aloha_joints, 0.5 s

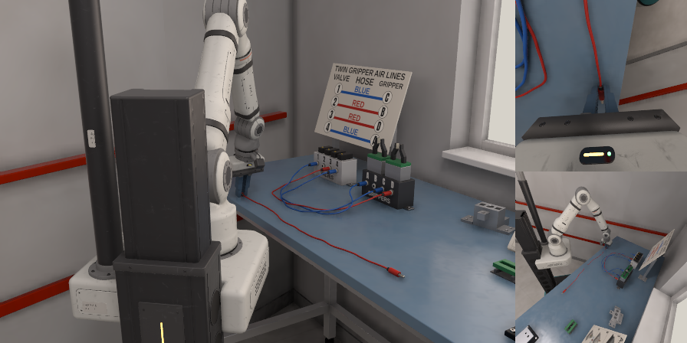R joints 1 32 119 29 21 -71, 560 30 14, 18 17 -97, -68 73 0, 11. Torso joints 498. Base. Camera -984 -328 539, 94 19 -28, 19 -98 -2
[0.018, 0.565, 2.069, 0.510, 0.367, -1.236, 0.10, 0.498, 0.000, 0.000, 0.000]

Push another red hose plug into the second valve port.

[0.029, 0.479, 2.033, 0.337, 0.435, -0.856, 0.00, 0.498, 0.000, 0.000, 0.000]
